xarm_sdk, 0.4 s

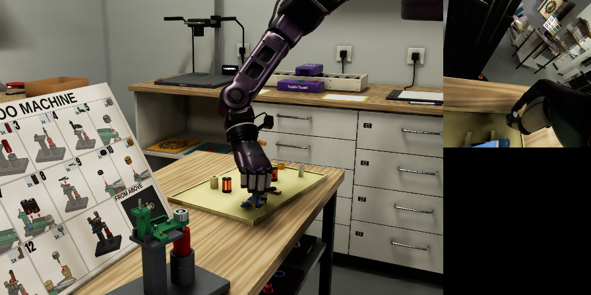R 302 -223 43, 0 0 -100, -30 95 0, 2, tips 12 28 104, 13 48 106, 5 37 56, -8 35 50, -18 34 45. Base. Camera 435 683 402, -6 -96 -27, -100 7 0
arm.set_servo_cartesian([302.5, -222.8, 42.9, -179.8, -0.2, -162.2])
arm.set_gripper_position(23)
arm.move_thumb(12.4, 27.9, 104.3)
arm.move_index(13.5, 48.2, 105.7)
arm.move_middle(5.5, 37.2, 55.6)
arm.move_ring(-8.4, 34.7, 50.0)
arm.move_little(-18.1, 33.8, 45.1)
base.move(0.0, 0.0, 0.0)

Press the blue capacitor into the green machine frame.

arm.set_servo_cartesian([311.3, -206.6, 67.7, -179.8, -0.2, -162.2])
arm.set_gripper_position(0)
arm.move_thumb(13.3, 34.3, 102.5)
arm.move_index(14.4, 41.5, 103.6)
arm.move_middle(5.4, 37.1, 55.4)
arm.move_ring(-8.4, 34.3, 50.2)
arm.move_little(-17.8, 33.8, 45.0)
base.move(-0.1, 0.0, 0.0)
